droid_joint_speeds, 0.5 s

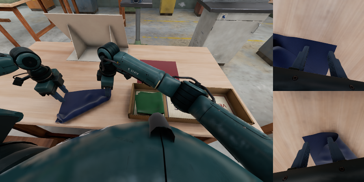R joints 64 -18 -68 65 -119 92 150, 397 212 34, -6 22 -97, -97 -26 0, 42. L joints 66 92 -77 120 86 -78 -45, 330 415 32, 1 -3 -100, 95 31 0, 45. Torso joints 360. Base. Head 10 52. Camera 103 13 441, 61 11 -79, 17 -98 0

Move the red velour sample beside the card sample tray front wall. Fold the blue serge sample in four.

[-0.05, 0.01, -0.05, 0.01, -0.03, -0.04, 0.01, 0.62, -0.04, -0.02, -0.03, -0.01, -0.04, 0.06, 0.02, 0.60, 0.000, 0.000, 0.000, 0.000, 0.00, 0.00]
